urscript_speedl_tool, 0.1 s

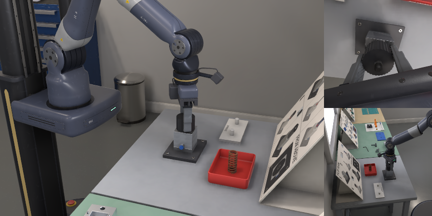R 57 484 996, 0 100 0, 9 0 -100, 51. Base. Camera 1423, -1 40 92, 100 2 0

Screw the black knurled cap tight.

speedl(in_tool([-0.001, 0.000, -0.050, 0.00, 0.00, 0.00]), a=5)
rq_move(46)
set_base([0.000, 0.000, 0.00])
